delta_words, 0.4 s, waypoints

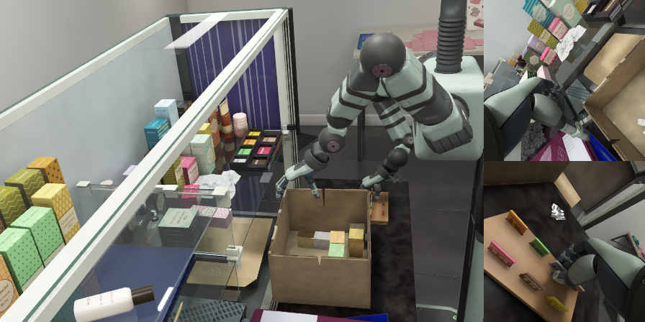R 382 1063 1602, 1 100 1, -97 1 25, 17, tips 13 24 104, 18 54 105, 3 54 105, -10 55 102. L 76 725 1147, -1 100 0, 97 1 -24, 81, tips 13 10 103, 18 -89 104, 3 -89 105, -11 -90 102. Base. Camera 1093, -5 46 88, 99 11 0

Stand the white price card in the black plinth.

R left 1 cw 1 close 8t500504500i500497500m500496500r500495500 L right 0 tipaway 0 B501499500
